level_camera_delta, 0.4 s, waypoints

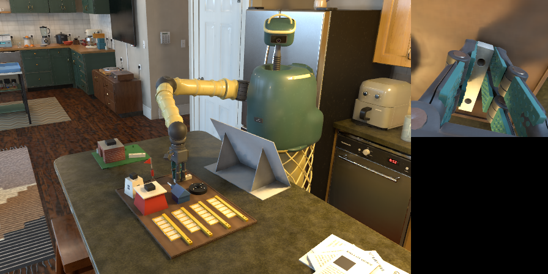R -124 760 1461, 0 100 0, -55 0 83, 17. Base. Camera 797, 0 36 93, 100 0 0

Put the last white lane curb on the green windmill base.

R497454502500500500483 B500500500
